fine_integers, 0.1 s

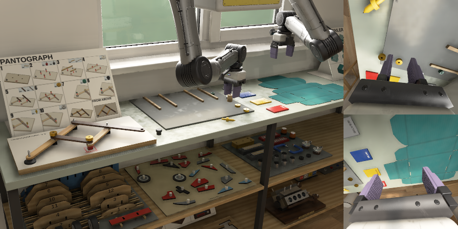R 165 -446 189, 0 0 -100, 0 -100 0, 94. L 50 -58 84, 0 0 -100, 99 15 0, 37. Base. Camera -1130 929 600, 80 -47 -38, -50 -87 2
16465,-44639,18886,-31406,-30,45,9400,4969,-5833,8436,-20495,-23805,26,3691,0,0,0

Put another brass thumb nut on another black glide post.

16477,-44677,18932,-31404,-30,46,9400,5442,-8908,7036,-20388,-23895,31,3691,-1,4,1
